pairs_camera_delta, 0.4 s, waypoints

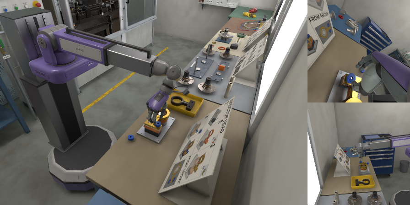R 17 79 884, -4 78 62, -71 42 -57, 40, tips 13 20 122, 24 75 122, 6 75 123, -8 29 70, -17 31 62. Camera 1594, 4 -78 -62

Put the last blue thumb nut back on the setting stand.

position x=-49 y=+1 z=-14 rotation rx=+0.4 ry=-30.3 rz=-25.4 grip=+1 thumb thumb_x=+2 thumb_y=+0 thumb_z=+0 index index_x=+0 index_y=+0 index_z=+1 middle middle_x=+0 middle_y=+0 middle_z=+0 ring ring_x=+0 ring_y=+2 ring_z=+8 little little_x=+0 little_y=+1 little_z=+5
